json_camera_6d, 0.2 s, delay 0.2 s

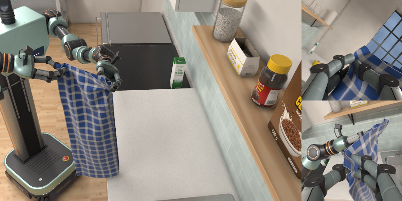R -304 -102 1005, 84 8 53, 27 80 -54, 0, tips 0 -8 146, 12 6 148, -12 6 148. L -135 -52 1022, 24 55 -80, -75 -42 -51, 0, tips 0 8 146, 12 -3 148, -12 -4 146. Camera 2194, 9 -73 -68
{"right": {"position": [-0.304, -0.102, 1.005], "rotation": [0.465, -0.598, -0.653, 0.266, 0.798, -0.541], "gripper": 0.000, "thumb": [0.000, -0.008, 0.146], "index": [0.012, 0.006, 0.148], "middle": [-0.012, 0.006, 0.148]}, "left": {"position": [-0.135, -0.052, 1.022], "rotation": [0.614, -0.726, -0.309, -0.751, -0.417, -0.511], "gripper": 0.000, "thumb": [0.000, 0.008, 0.146], "index": [0.012, -0.003, 0.148], "middle": [-0.012, -0.004, 0.146]}}

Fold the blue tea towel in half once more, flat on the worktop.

{"right": {"position": [-0.305, -0.105, 1.012], "rotation": [0.464, -0.598, -0.653, 0.267, 0.798, -0.541], "gripper": 0.000, "thumb": [0.000, 0.011, 0.136], "index": [0.012, -0.010, 0.140], "middle": [-0.012, -0.010, 0.140]}, "left": {"position": [-0.136, -0.054, 1.029], "rotation": [0.623, -0.712, -0.323, -0.754, -0.435, -0.492], "gripper": 0.000, "thumb": [0.000, -0.011, 0.136], "index": [0.012, 0.012, 0.140], "middle": [-0.012, 0.008, 0.140]}}
